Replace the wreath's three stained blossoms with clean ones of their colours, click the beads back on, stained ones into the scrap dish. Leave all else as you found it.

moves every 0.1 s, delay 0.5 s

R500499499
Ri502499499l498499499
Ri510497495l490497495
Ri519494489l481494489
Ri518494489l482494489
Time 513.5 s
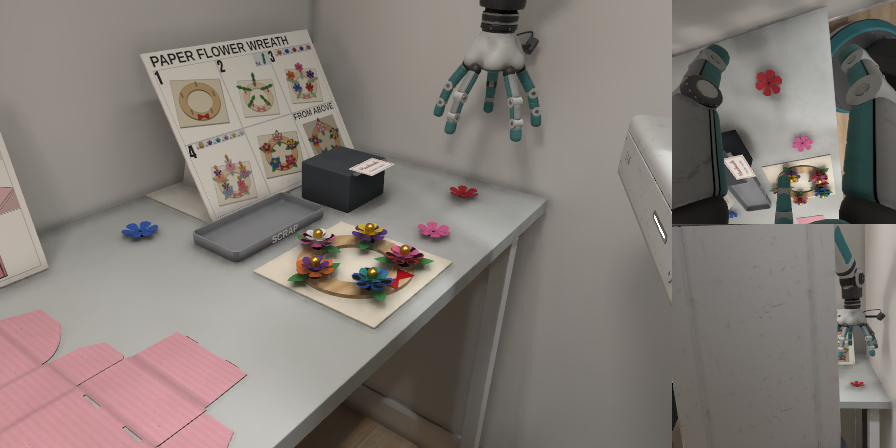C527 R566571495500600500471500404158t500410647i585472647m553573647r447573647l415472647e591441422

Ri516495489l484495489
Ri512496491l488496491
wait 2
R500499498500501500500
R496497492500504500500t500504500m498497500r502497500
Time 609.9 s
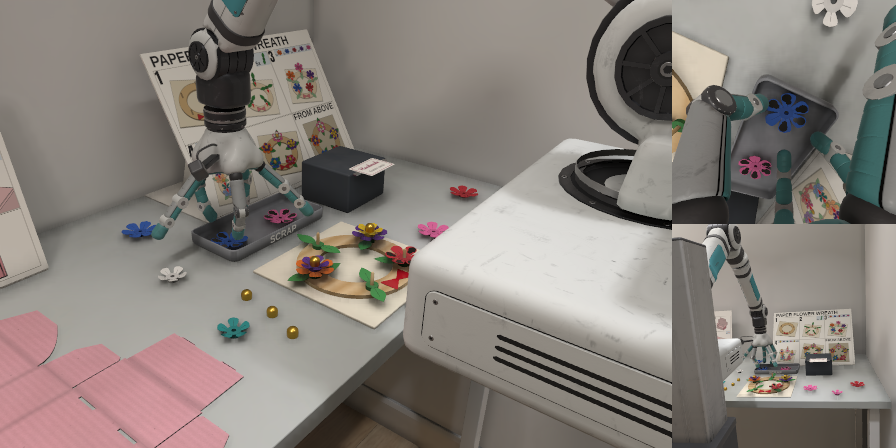C527 R460599447500600500461500592064t500460646i613463629m524533646r476533647l387463629e513462399

R476495489500533500500
R472497490500536500500
R470499493500538500500
R470500498500539500500
R471500505500540501500
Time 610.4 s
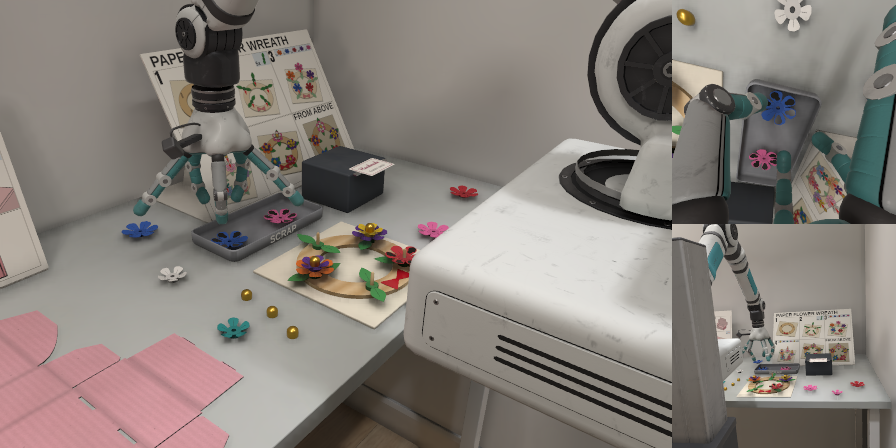C527 R455592445500600500491500600066t500459646i613463629m524533646r476533647l387464629e512461396

R473499511500540501500
R476499515500539500500
R479499517500537500500
R483500516501534501500
R486500515501531501500
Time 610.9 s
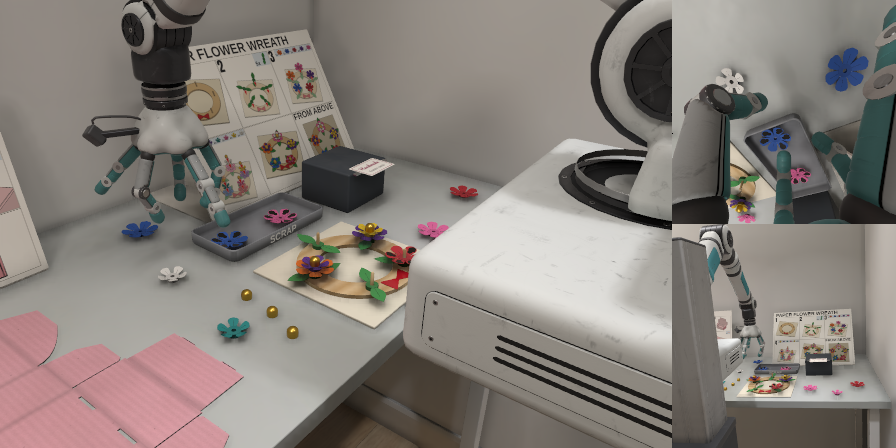C527 R438591441501600500558500581066t500459646i613463629m524533646r476533647l387464629e504468395

R489502513500527501500
R491504510500522501500
R495504506500513500500
R497504504
R499502502
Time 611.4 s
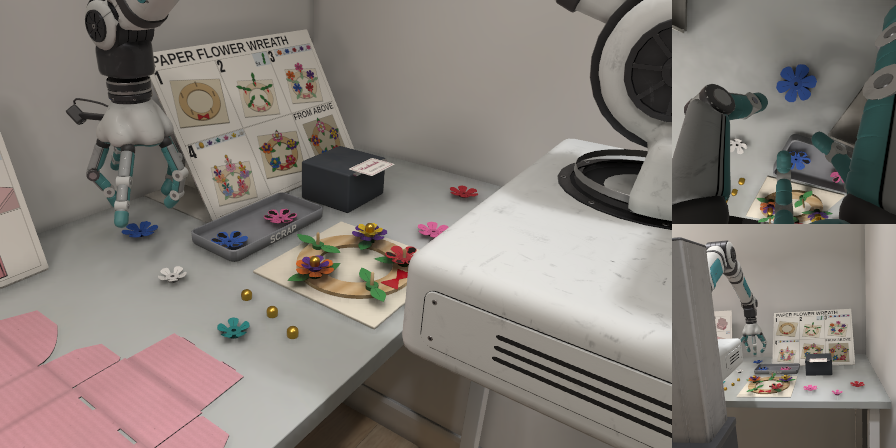C527 R426591449501600500596499529066t500459646i613463629m524533646r476533647l387464629e499478398

hold
hold
hold
R502510500500499500500
R503520501500498500500
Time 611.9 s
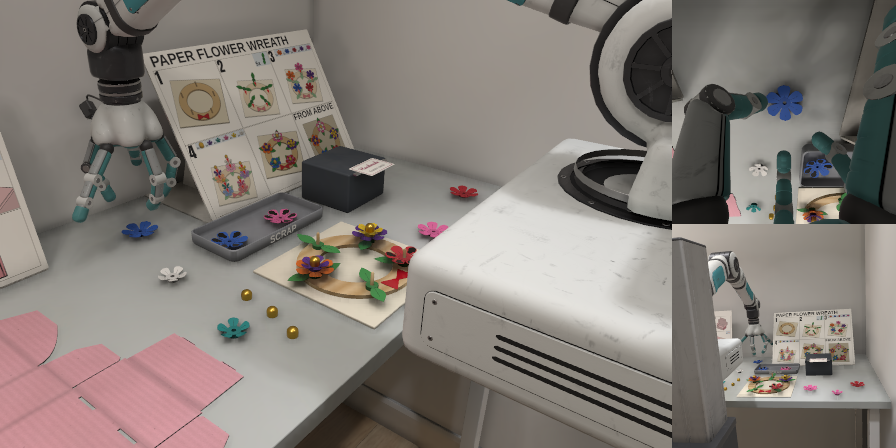C527 R421594454501600500600499496066t500459646i613463629m524533646r476533647l387464629e496487401

R503523501
R501520501500499501500
R501514500
R501508500
R501503500
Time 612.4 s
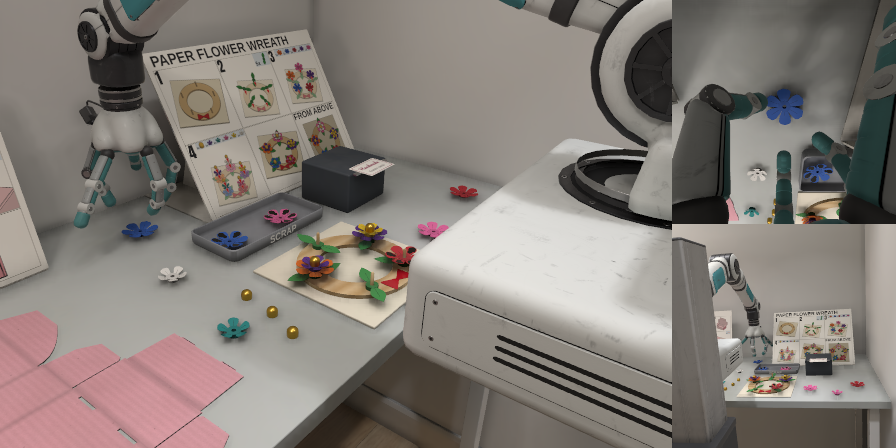C527 R421597454501600500600499498066t500459646i613463629m524533646r476533647l387464629e496488401

hold
hold
hold
hold
R502499500t500503500m498498500r502497500
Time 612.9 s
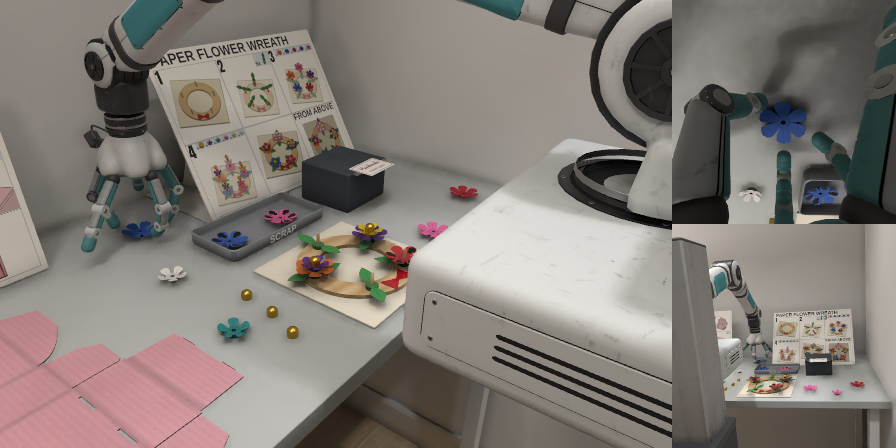C527 R422606454500600500600500499066t500459646i613463629m524533646r476533647l387464629e495494403

R503500500t500505500m497496500r503496500
hold
Rt500504500m497496500r503496500
Rt500504500m497496500r503496500
Rt500504500r503496500
Rt500504500m497496500r503496500
Rt500504500m497496500r503496500
Rt500504500r503496500
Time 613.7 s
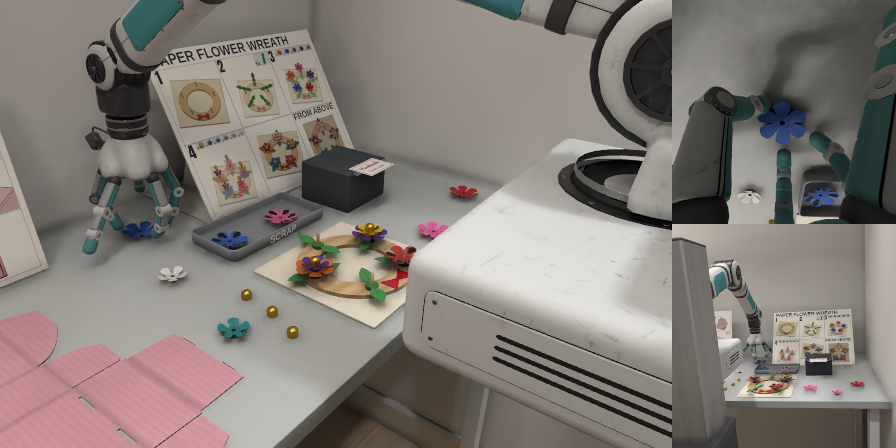C527 R422606454500600500600500499058t500464646i613463629m522530646r478530647l387464629e495494403

Rt500504500m497496500r503496500
Rt500504500m497496500r503496500
Rt500499500m497496500r500500499
Rt500499500m497496500r499501500
Rm497496500
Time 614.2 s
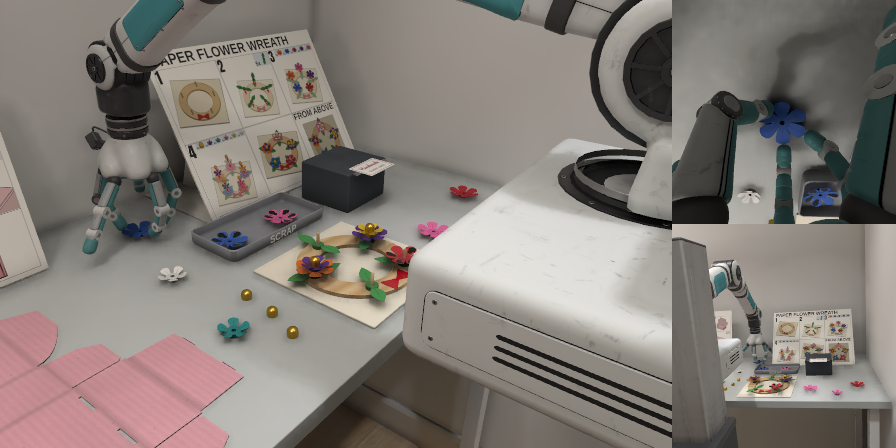C527 R422606454500600500600500499043t500470646i613463629m518524646r483524647l387464629e495494403

Rm497495500
Rm496495499
R501499499t500502499m498497498r501498499
R501496499t500505498i497501503m497496497r503496498l504501504
R502491499i494502505l506502505
